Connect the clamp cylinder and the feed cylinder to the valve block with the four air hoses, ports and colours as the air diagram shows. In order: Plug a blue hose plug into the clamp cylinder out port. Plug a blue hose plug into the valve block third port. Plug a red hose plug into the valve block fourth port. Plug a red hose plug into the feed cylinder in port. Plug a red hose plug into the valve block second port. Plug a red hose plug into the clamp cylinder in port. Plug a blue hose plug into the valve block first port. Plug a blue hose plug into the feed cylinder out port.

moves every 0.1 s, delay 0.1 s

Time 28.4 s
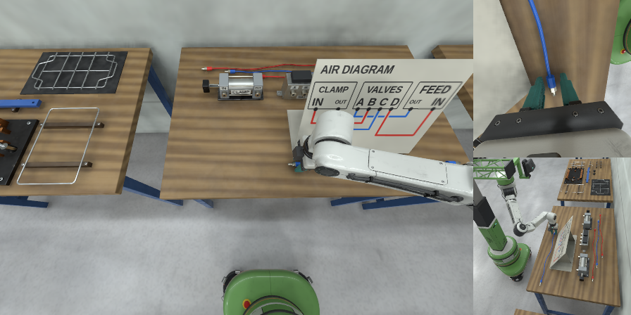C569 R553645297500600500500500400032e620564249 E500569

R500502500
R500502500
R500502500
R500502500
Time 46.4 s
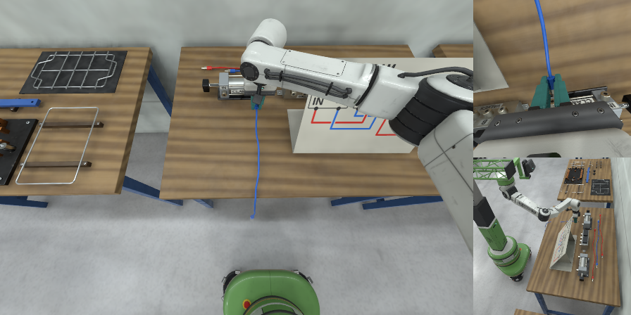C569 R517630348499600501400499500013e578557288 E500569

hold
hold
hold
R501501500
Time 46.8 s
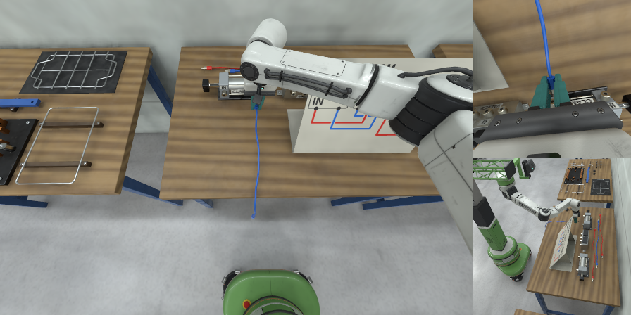C569 R517630348499600501400499500013e578557288 E500569

R502503501
R505506503e499499501
R506509504499500500500
R506510507
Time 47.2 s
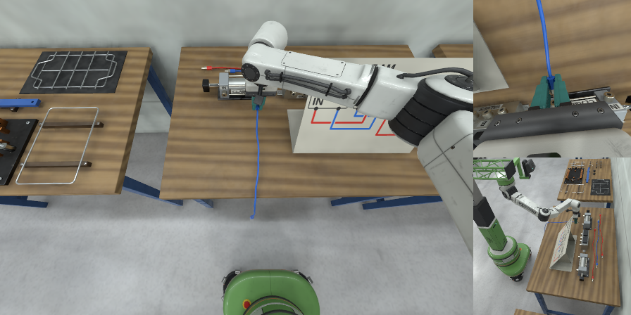C569 R518632349499600500400499500013e578558288 E500569

R506510510
R504507512
R502505511
R500502509
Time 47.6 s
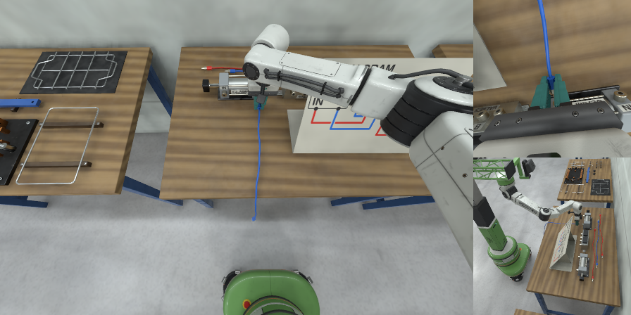C569 R520636353499600499400499500013e575559289 E500569

R500500506
R499499503
hold
hold
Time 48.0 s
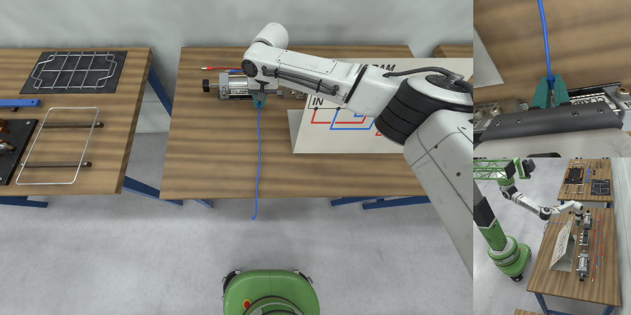C569 R520636355499600500400499500013e573559290 E500569

hold
hold
hold
R500500501
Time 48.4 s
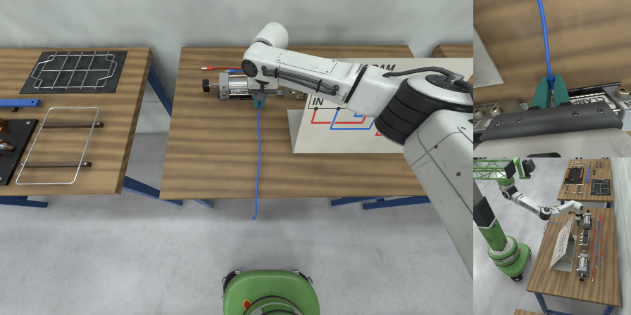C569 R520636355499600500400499500013e573559290 E500569

R500500503
hold
R500499502
R500499503
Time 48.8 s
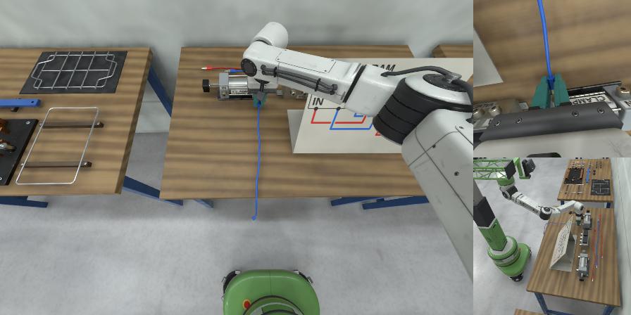C569 R520637356499600500400499500013e572559290 E500569

R500499503
R500499502
R500499503
hold
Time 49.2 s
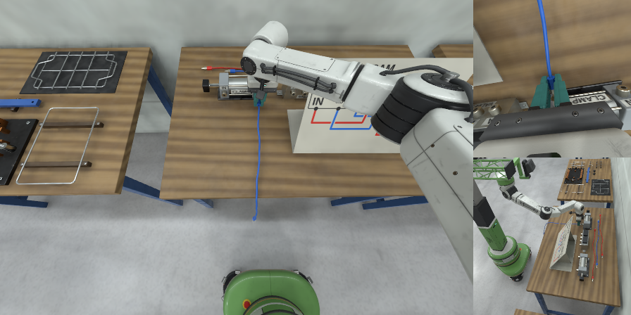C569 R520636357499600499400499500013e571558290 E500569

hold
R500500502
hold
R500499502
hold
R500498503
hold
R501499502
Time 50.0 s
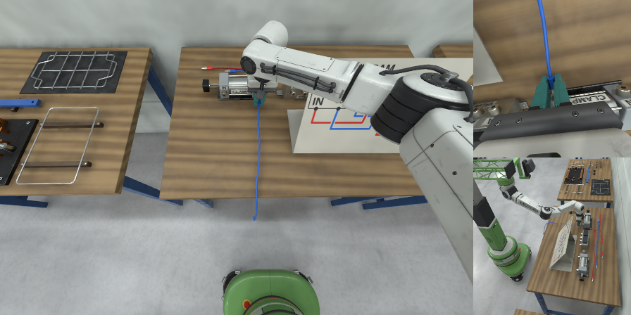C569 R520636357499600498400499500013e571558290 E500569

R502499503
hold
R501499503
R501500503
R501501502
R501501503
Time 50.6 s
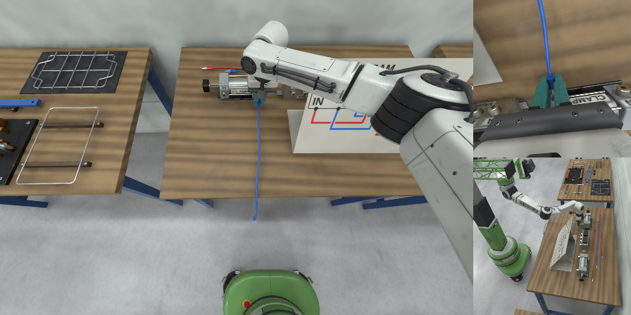C569 R520637357499600499400499500013e571559290 E500569

R500501503
R499499502
R498499502
R498498502
R497497503
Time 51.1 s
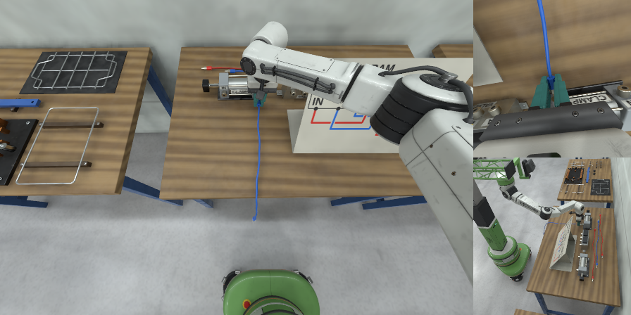C569 R520637357499600499400499500013e571559290 E500569

R498496502
R499496503
R502497503
R503497503
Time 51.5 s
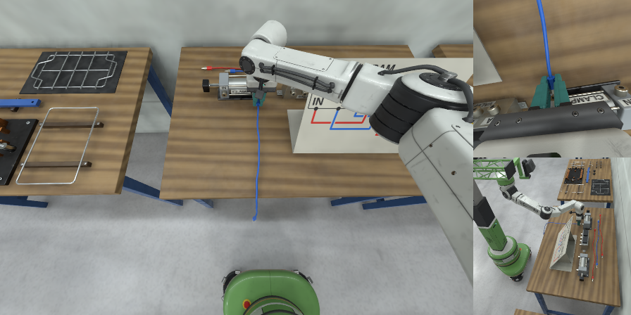C569 R519636357499600499400499500013e570559290 E500569

R504497503
hold
R501500501
R500500502
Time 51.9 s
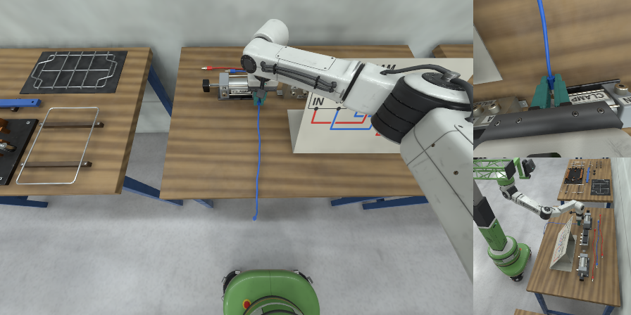C569 R520636357499600499400499499013e571558290 E500569

hold
R501500502500500500500
R501500503
R500500504500500500500
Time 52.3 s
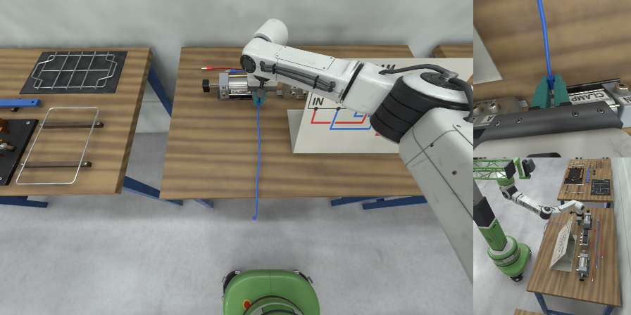C569 R520636358499600499400499499013e570558291 E500569

hold
R500500504500499500500
R500500504
R500499505500500500500
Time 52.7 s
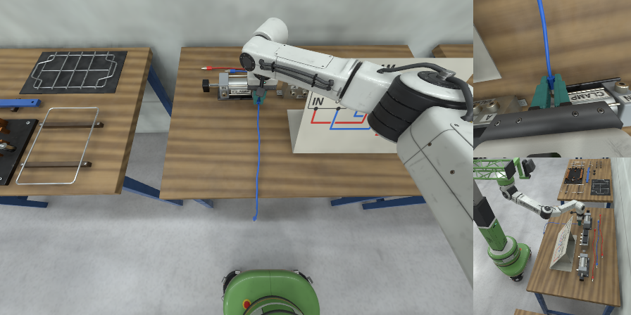C569 R520636359499600499400499499013e569558291 E500569

R500500505
R500499506500500500500
hold
R500499506
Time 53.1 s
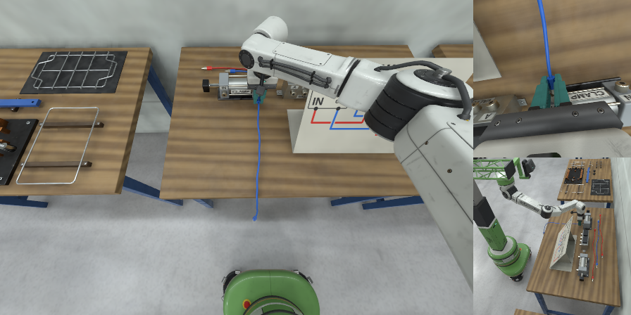C569 R520636359499600497400499499013e568558292 E500569

R500499507501500500500
R501499507500500500500
hold
R501499505500501500500
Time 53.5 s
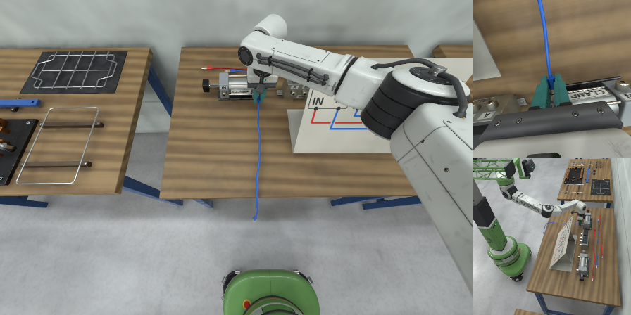C569 R520635360499600495400499499013e566557292 E500569

R501499506500501500500
R501499506500500500500
R501499507500500500500
R501499507500500500500
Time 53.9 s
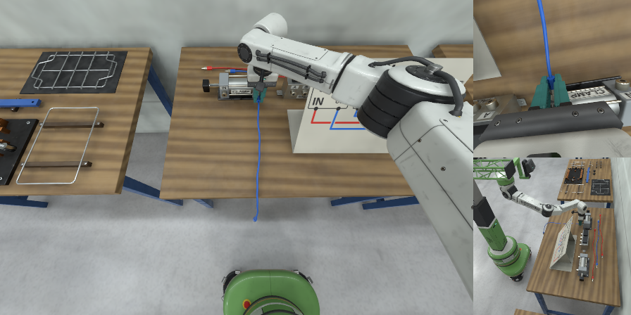C569 R520635360499600493400499499013e564557293 E500569

R501498507500500500500
hold
hold
R500500500500500500500
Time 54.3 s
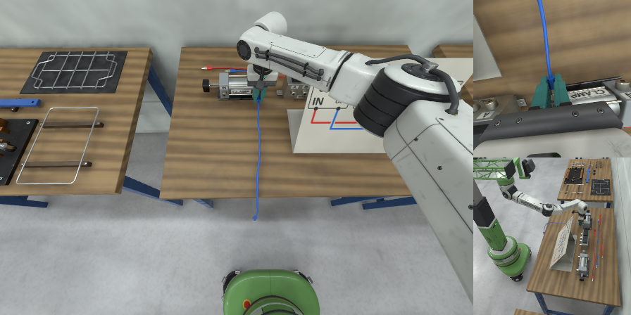C569 R520635360499600491400499499013e563557293 E500569

hold
hold
hold
hold
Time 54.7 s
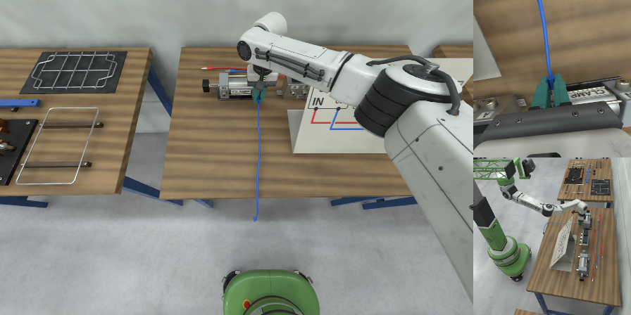C569 R520635360499600491400499499013e563557293 E500569

hold
hold
hold
hold
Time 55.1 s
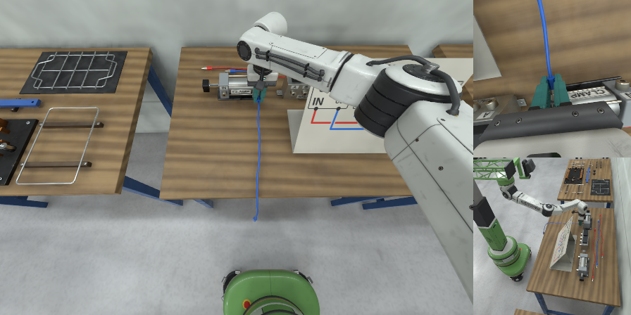C569 R520635360499600491400499499013e563557293 E500569

hold
R500500499
hold
hold
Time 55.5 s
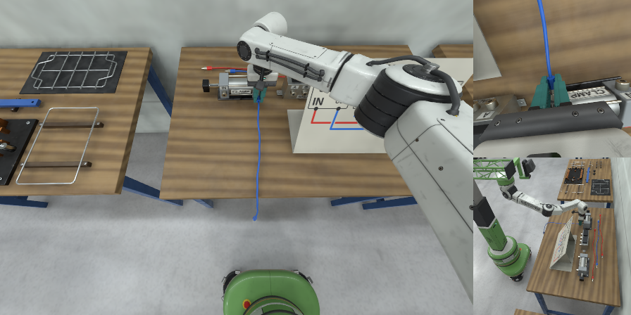C569 R520635360499600492400499499013e563557293 E500569

hold
R500500498
hold
hold
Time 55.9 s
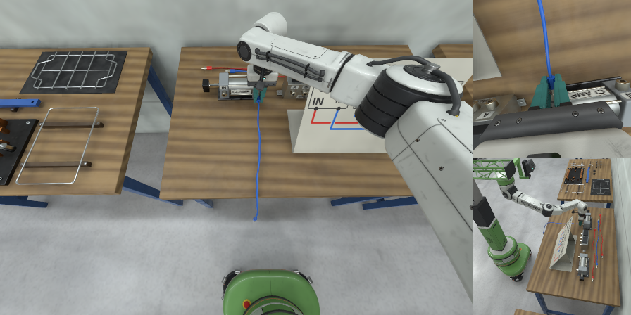C569 R520635360499600492400499499013e564557293 E500569

hold
hold
hold
hold
R500500498499500500519
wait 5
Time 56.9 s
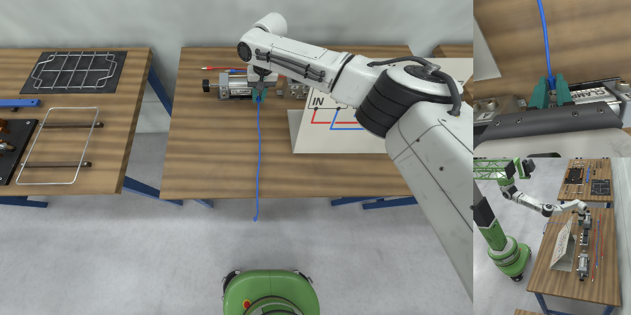C569 R520635360499600492400499499024e564557293 E500569

hold
hold
R500498499
R500495499
R500491499
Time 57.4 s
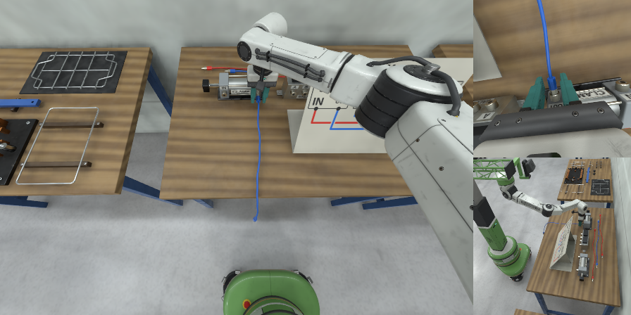C569 R520635359499600491400499499032e564557293 E500569

R500483498
R501475496
R502467494500499500500
R502463492499497500500e517481502
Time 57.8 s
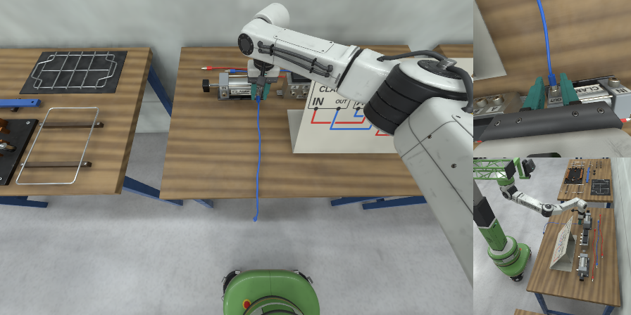C569 R520629359499600491400499499032e567555293 E500569

R502460490498495500500
R502460487498493501500
R501461484498493501500
R501463483498493501500e515481499
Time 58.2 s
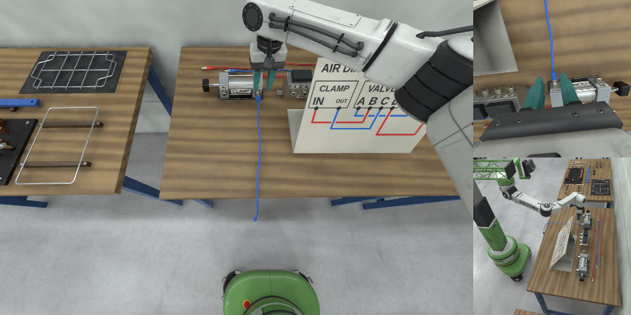C569 R520612354499599490400498492032e575547293 E500569

R501463481497493501500
R502463481497492500500
R503462481497492500500
R503461483497491501500
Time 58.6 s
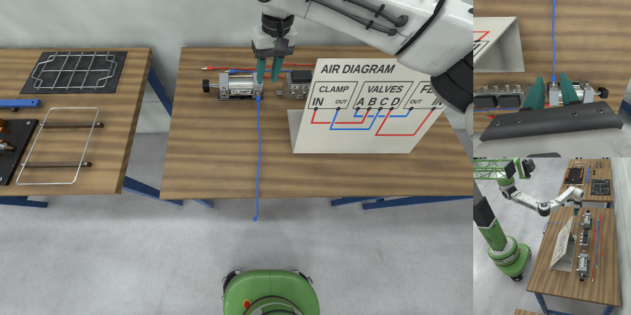C569 R521597347499599487402497482032e581540292 E500569

R505463484497488502500e512474498
R508467486496486503504e512467497
R515469488495485503500e513466495
R520471489495484503508e514467493
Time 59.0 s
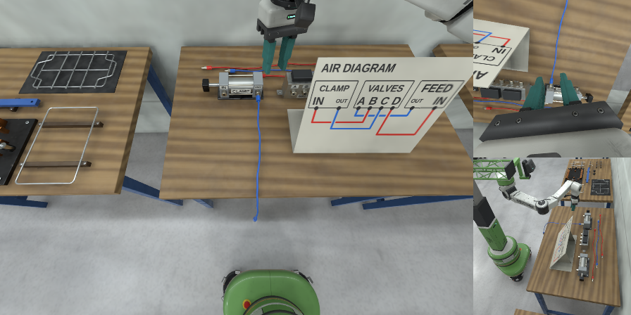C569 R523582340499599483406493466032e586530291 E500569

R524473489495484503500
R526474491495485503505
R524479493496488503500
R519484495497491502500e508467490
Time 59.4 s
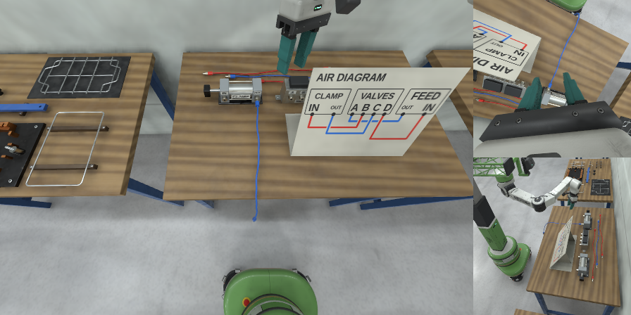C569 R533577336499597476417486447044e593526288 E500569

R513490497498494501500e503465492
R508492499499497500500
Re499494497
R501498499500499500504
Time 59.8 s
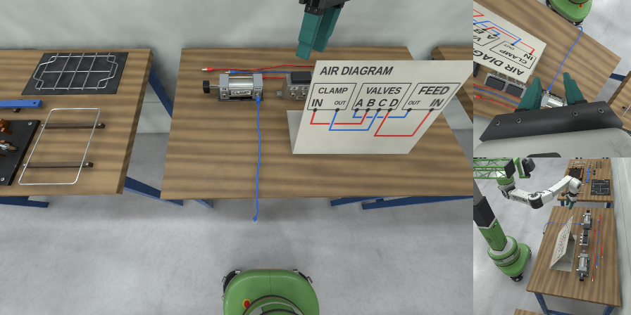C569 R539567334500596473423483439044e595511285 E500569

hold
hold
R500500500
R500500500500500500497
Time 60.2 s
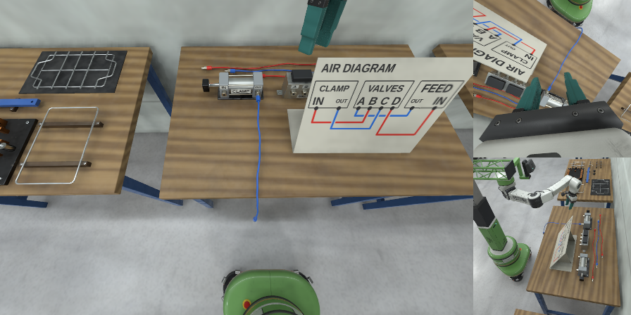C569 R539565334500596473423483438048e595509284 E500569

hold
hold
B501499500
B505497500
B513493500
